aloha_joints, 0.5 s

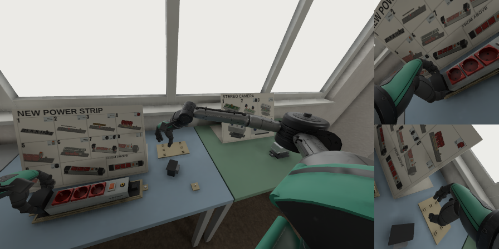R joints 85 68 -83 108 67 -52 29, 551 -247 105, 0 1 -100, 95 30 0, 42, tips 15 18 124, 23 75 126, 6 75 125, -10 40 66, -22 39 59. L joints 99 59 -104 111 58 -49 47, 540 178 73, -1 1 -100, -95 31 1, 52, tips 15 -12 124, 24 -80 125, 6 -80 125, -10 -43 56, -22 -42 51. Torso joints 219. Base. Camera 145 -53 508, 66 -51 -55, -57 -82 9
[1.723, 1.033, -1.819, 1.937, 1.009, -0.850, 0.825, 0.55, 0.015, -0.012, 0.124, 0.024, -0.080, 0.125, 0.006, -0.080, 0.125, -0.010, -0.043, 0.056, -0.022, -0.042, 0.051, 1.487, 1.191, -1.452, 1.891, 1.162, -0.912, 0.508, 0.44, 0.015, 0.018, 0.124, 0.023, 0.075, 0.126, 0.006, 0.075, 0.125, -0.010, 0.040, 0.066, -0.022, 0.039, 0.059, 0.219, 0.000, 0.000, 0.000]

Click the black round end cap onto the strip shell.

[1.700, 1.023, -1.823, 1.932, 0.977, -0.837, 0.847, 0.39, 0.016, -0.037, 0.120, 0.023, -0.067, 0.124, 0.006, -0.068, 0.123, -0.010, -0.042, 0.056, -0.021, -0.042, 0.051, 1.487, 1.192, -1.452, 1.891, 1.163, -0.912, 0.508, 0.43, 0.015, 0.018, 0.124, 0.023, 0.076, 0.126, 0.006, 0.075, 0.125, -0.010, 0.040, 0.066, -0.021, 0.039, 0.059, 0.219, 0.000, 0.000, 0.000]
